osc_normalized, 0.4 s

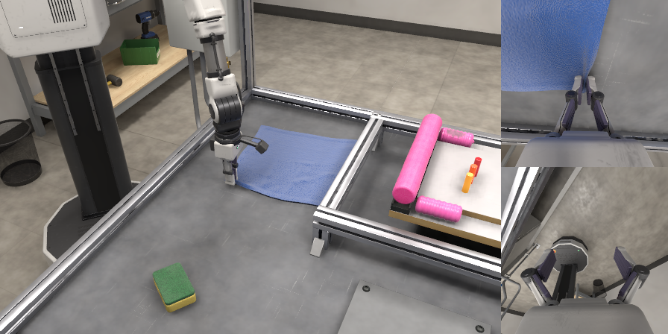R 679 -248 214, 0 0 -100, 0 -100 0, 96. L 567 389 18, 1 0 -100, 78 -63 1, 7. Camera 1559 158 824, -77 22 -60, 30 95 -4

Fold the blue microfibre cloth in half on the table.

[0.004, 0.006, 0.002, 0.000, 0.000, 0.000, -1.00, -0.072, 0.065, 0.160, 0.004, 0.015, 0.001, 0.85]
